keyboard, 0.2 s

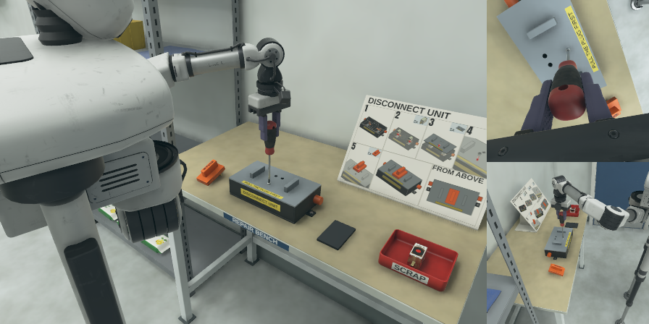R 64 414 916, 1 100 1, -81 1 -58, 31. Base. Camera 649, -1 48 88, 100 3 0

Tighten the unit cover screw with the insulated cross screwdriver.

> a2 e24 x10
